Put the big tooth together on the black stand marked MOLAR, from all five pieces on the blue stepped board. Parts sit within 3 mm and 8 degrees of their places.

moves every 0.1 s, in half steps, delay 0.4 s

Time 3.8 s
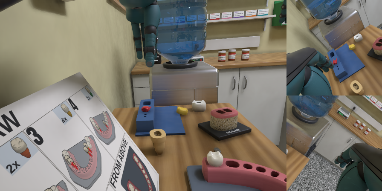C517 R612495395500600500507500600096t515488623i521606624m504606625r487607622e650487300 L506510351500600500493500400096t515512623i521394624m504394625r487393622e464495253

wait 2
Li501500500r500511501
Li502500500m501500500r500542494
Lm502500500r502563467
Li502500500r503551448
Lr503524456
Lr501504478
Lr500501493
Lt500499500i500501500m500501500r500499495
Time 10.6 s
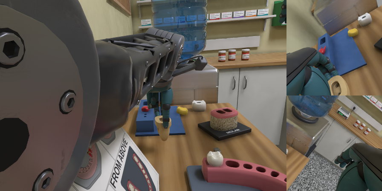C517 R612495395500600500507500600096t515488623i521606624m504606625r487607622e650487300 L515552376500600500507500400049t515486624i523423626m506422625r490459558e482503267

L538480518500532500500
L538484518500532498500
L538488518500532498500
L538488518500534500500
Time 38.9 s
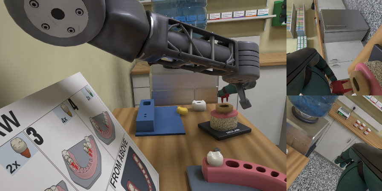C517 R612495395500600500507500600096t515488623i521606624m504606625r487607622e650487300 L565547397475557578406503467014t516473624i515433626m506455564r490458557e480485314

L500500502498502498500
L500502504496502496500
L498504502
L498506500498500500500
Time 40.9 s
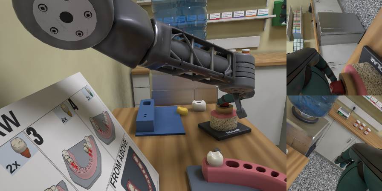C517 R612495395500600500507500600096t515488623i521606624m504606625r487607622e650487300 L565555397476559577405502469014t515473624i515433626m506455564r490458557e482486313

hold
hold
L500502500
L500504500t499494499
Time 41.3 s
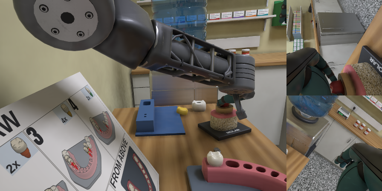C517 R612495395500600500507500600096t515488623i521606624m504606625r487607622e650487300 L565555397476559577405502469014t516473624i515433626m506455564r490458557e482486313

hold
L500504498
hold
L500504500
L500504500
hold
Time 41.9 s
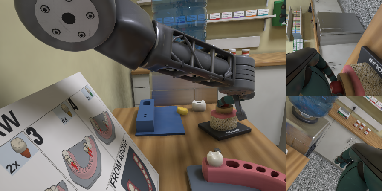C517 R612495395500600500507500600096t515488623i521606624m504606625r487607622e650487300 L565555397476559577405502469014t515473624i516433626m506455564r490458557e483487313

L500500500t502494499i501507498
hold
hold
hold
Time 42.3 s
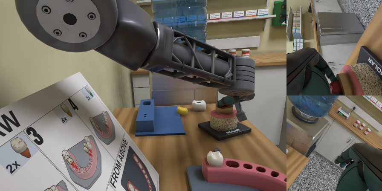C517 R612495395500600500507500600096t515488623i521606624m504606625r487607622e650487300 L565556397476559577405502469014t514473624i515433626m506455564r490458557e483487313

hold
hold
Lt501496499i500504499
L500500498t500499500i500501500
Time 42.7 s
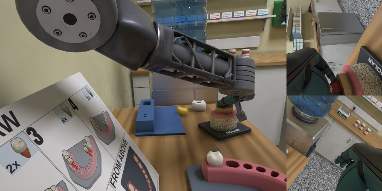C517 R612495395500600500507500600096t515488623i521606624m504606625r487607622e650487300 L565556397476559577405502469014t514473624i515434625m506455564r490458557e483487313

Lt500502500i500498500
Lt500504500i500496500
Lt500510500i500491500m500500502r500501502
L500498500t501514500i500486500m500501505r500501505
Lt501511500i500489500m500500506r500501506
Lm500500506r500501506
Lm500500505
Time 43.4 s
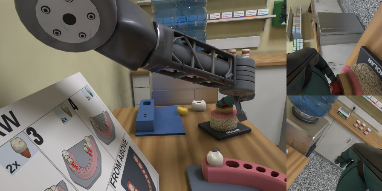C517 R612495395500600500507500600096t515488623i521606624m504606625r487607622e650487300 L565556397476559577405502469018t514476624i515430625m506455564r490458557e483487313

hold
Lr500500501
hold
L500498500m500500501
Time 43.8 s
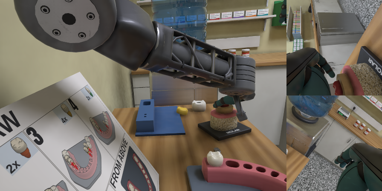C517 R612495395500600500507500600096t515488623i521606624m504606625r487607622e650487300 L566556396476559577405502469036t515488624i515418625m506456570r490459563e483487313

hold
L500494502
L500490502
L498484500
L498476500
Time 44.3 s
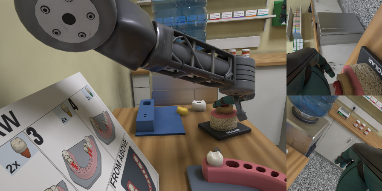C517 R612495395500600500507500600096t515488623i521606624m504606625r487607622e650487300 L566555396476559577405502469037t515489624i515418625m506456574r490460566e483487313

L500472500
L500474500
L500484498
L500492498
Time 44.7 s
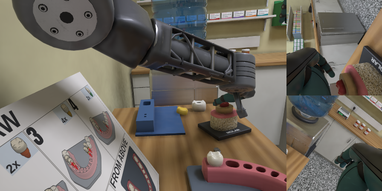C517 R612495395500600500507500600096t515488623i521606624m504606625r487607622e650487300 L565553397476559577405502469037t515489624i515418625m506456574r490460566e482486313

hold
hold
hold
Li500499500
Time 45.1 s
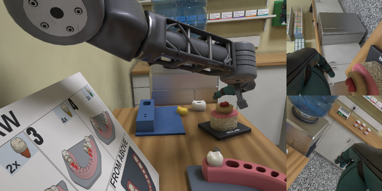C517 R612495395500600500507500600096t515488623i521606624m504606625r487607622e650487300 L565548397476559577405502469037t515489624i515418625m506456574r490460566e479485314

Lt500505501i501493501m499500509
Lt500513501i504487501m498491530
Lt500519499i505480499m499462546
Lt500518498i506486499m500447540
Li505490498m502450520
Lm502470503
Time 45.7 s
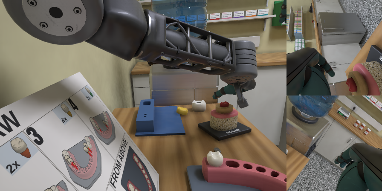C517 R612495395500600500507500600096t515488623i521606624m504606625r487607622e650487300 L565548396476559577405502469042t515492625i516413626m506457580r490460566e479485314

Lm501486499
hold
L496498500498498498500t500490501i500511501m500512500
L490494501496494496500t500488501i500512501m500512500
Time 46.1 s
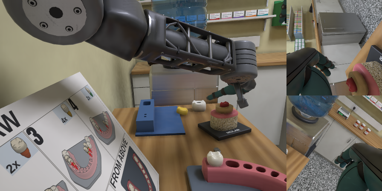C517 R612495395500600500507500600096t515488623i521606624m504606625r487607622e650487300 L565548396476559577405502469096t515512623i523395625m506402626r490460566e479485314

L484488502493488493500t500485501i500513500m500512500
L476486501491482489500t500487500i500511500m500512500
L470486499489476487500t500497500i500501500m500502500
L464490498486472485500t500493500i500503500m500505500r500500498
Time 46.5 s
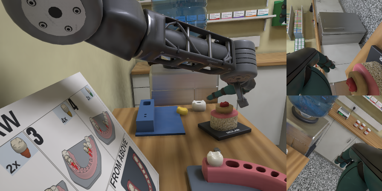C517 R612495395500600500507500600096t515488623i521606624m504606625r487607622e650487300 L565548396476560576405502468091t515507624i523401626m506401625r490460566e479484314

L465492496484470484500t500499500i501500500m500501500r500500501
L463496496484470484500t500494500i500504500m500504500r500500499
L463500494484470484500t500498500i500503500m500503500r500500501e487500491
L463504494484470486500t500497500i500501500m500502500
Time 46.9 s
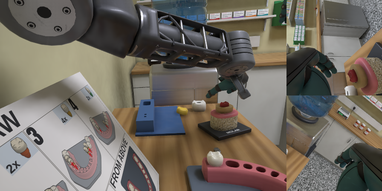C517 R612495395500600500507500600096t515488623i521606624m504606625r487607622e650487300 L558545396470569565413508451069t515495624i523411626m506411625r490460565e475485312

L465508494484472486500t500493500i500503500m500504500r500500498
L469514493484472484500t500499500i500501500m500501500r500500501
L469516493484470484500t500495500i500504500m500503500r500500499
L471516495484470484500t500503500i500501500m500499500r500500502
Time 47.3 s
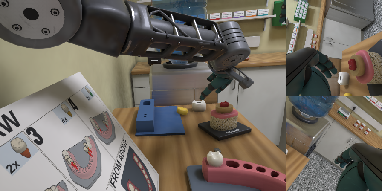C517 R612495395500600500507500600096t515488623i521606624m504606625r487607622e650487300 L550545394466580549427510432060t515490624i524414625m506415625r490460566e472485310

L475518495484470484500t500503500r500500501
L477520494484470484500m500499500
L479524494484470486500
L481524496484472486500
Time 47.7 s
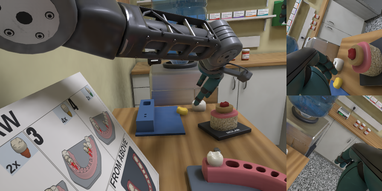C517 R612495395500600500507500600096t515488623i521606624m504606625r487607622e650487300 L544549392467589533443509419054t515486624i524417625m506417625r490460565e472486308

L486524498486474485500
L490522499489476487500e510504501
L496518500491480489500
L498512502493486493500
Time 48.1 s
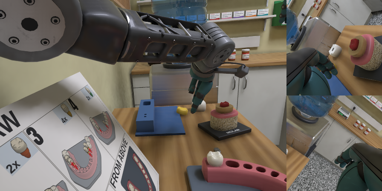C517 R612495395500600500507500600096t515488623i521606624m504606625r487607622e650487300 L539553390473595515463504407058t515489624i524417625m506416625r490460566e473488306

L498508502495492494500
hold
L500500500
hold
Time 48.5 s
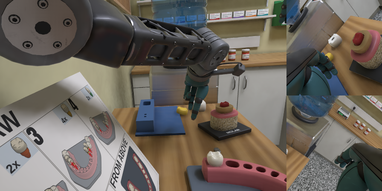C517 R612495395500600500507500600096t515488623i521606624m504606625r487607622e650487300 L538558390480598503479499402058t515489624i524417625m506416625r490460566e475489305

hold
Le505506493
Le518520478
L502500500e530530466
Le538530462
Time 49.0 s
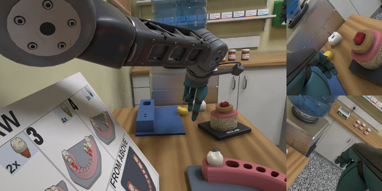C517 R612495395500600500507500600096t515488623i521606624m504606625r487607622e650487300 L538559390482598501481498402058t515489624i524417625m506416625r490460566e476490305

Le542528461
Le544526461
Le548524462
Le548520464
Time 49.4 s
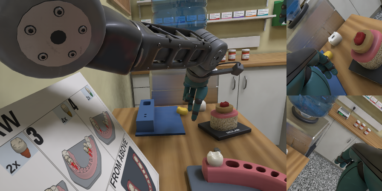C517 R612495395500600500507500600096t515488623i521606624m504606625r487607622e650487300 L538559390482598501481498402058t515489624i524417625m506416625r490460566e479493301

hold
L498500500
hold
L500500500
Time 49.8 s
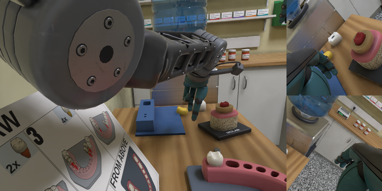C517 R612495395500600500507500600096t515488623i521606624m504606625r487607622e650487300 L538558390482598501481498402058t515489624i524417625m506416625r490460566e488499292

hold
B501500500
B508500500
B521500500
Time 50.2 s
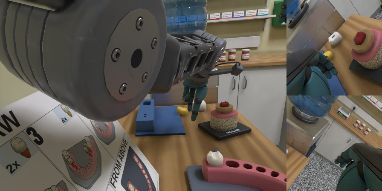C517 R612495395500600500507500600096t515488623i521606624m504606625r487607622e650487300 L537559390482598501481498402058t515489624i524417625m506416625r490460566e492500290

B535500500
B547500499
B556501499
B560501500
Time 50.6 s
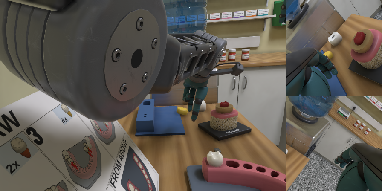C517 R612495397500600500507500600096t515488623i521606624m504606625r487607622e650487303 L538559391482598501481498402058t515489624i524417625m506416625r490460566e492500294

B560500500
B555500499
B547500499
B535500500
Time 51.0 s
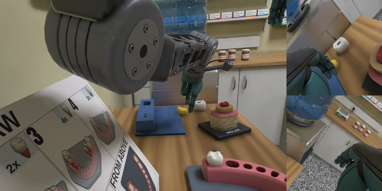C517 R613495415500600500507500600096t515488623i521606624m504606625r487607622e651487319 L539559410482598502481498402058t515489624i524417625m506416625r490460566e493500310

B521500500
hold
hold
hold
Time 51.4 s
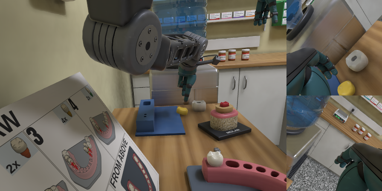C517 R615495441500600500507500600096t515488623i521606624m504606625r487607622e653487347 L541558437482598502481498402058t515489624i524417625m506416625r490460566e495500338

hold
hold
hold
L500506498
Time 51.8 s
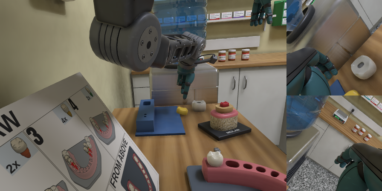C517 R616495444500600500507500600096t515488623i521606624m504606625r487607622e654487348 L542559439482598501481498402058t515489624i524417625m506416625r490460566e495500339

L498514498e489496507
L498522498e481494512
L494526501500498500500e489496509
L494530499
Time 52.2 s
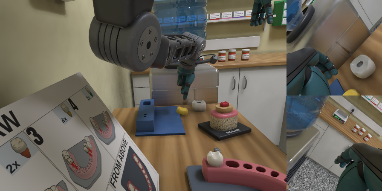C517 R616495444500600500507500600096t515488623i521606624m504606625r487607622e654487348 L542559439482598502481498402058t515489624i524417625m506416625r490460566e495500339

L494534499500498500500
L494538499e497496506
L494536499e490492515
L492530501500498500500e491494511
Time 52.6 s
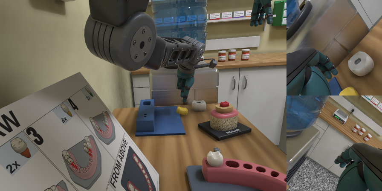C517 R616495444500600500507500600096t515488623i521606624m504606625r487607622e654487349 L541564439482598501482498402058t515489624i524417625m506416625r490460566e493499341

L494526499
L498520500
L498514500
hold
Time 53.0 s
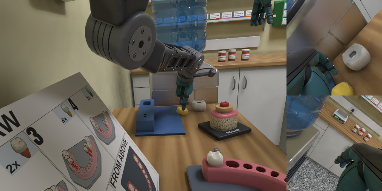C517 R616495444500600500507500600096t515488623i521606624m504606625r487607622e654487349 L540570439482598501482498402058t515489624i524417625m506416625r490460566e492499343

hold
hold
Lt500495500i500505500m500505500
L500500498
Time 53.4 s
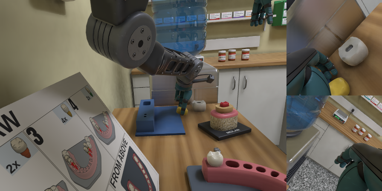C517 R616495444500600500507500600096t515488623i521606624m504606625r487607622e654487349 L539575439482598501483498401058t515489624i524417625m506416625r490460566e493499343

Lt500495500i500505500m500505500
Lt500496500i500505500m500505500
Lt500496500i500505500m500505500
Lt500496500i500505500m500505500
Lt500496500i500505500m500505500
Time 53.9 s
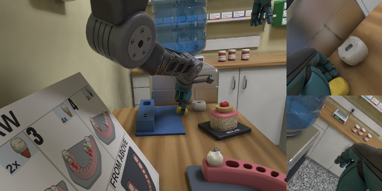C517 R616495444500600500507500600096t515488623i521606624m504606625r487607622e654487349 L539575438482598501483498401050t515486624i524421625m506421625r490460566e493499343

Lt500496500i500505500m500505500
Lt500496500i500506500m500505500
Lt499500500i500501500m500505500
Lt500498499i500502499m500501499
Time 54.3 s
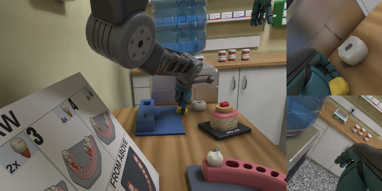C517 R616495444500600500507500600096t515488623i521606624m504606625r487607622e654487349 L538575438482598501483498401039t515481624i524427626m506427625r490460566e493499343

Lt501492499i500503499m500502499r500500498
Lt501489498i500504499m500502499r500500497
Lm500503499
Li499505499m500504498r500500497
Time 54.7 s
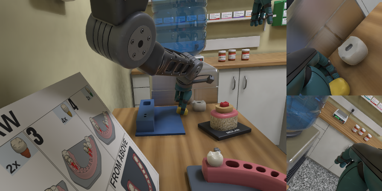C517 R616495444500600500507500600096t515488623i521606624m504606625r487607622e654487349 L538575438482598501483498401035t515481625i524430626m506431626r490460566e493499343

Lm500505499r500500497
hold
Lm500504499r500500497
hold
